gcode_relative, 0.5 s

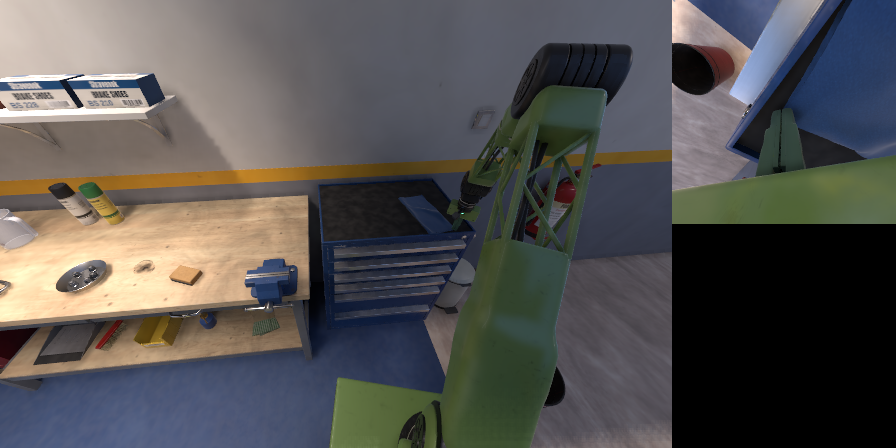R 825 -220 956, 0 0 -100, 41 91 0, 0. Base. Head 8 42. Camera 23 206 1653, 74 10 -67, 14 -99 0

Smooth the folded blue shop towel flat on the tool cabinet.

G91 G1 X-1.6 Y-3.2 Z1.9
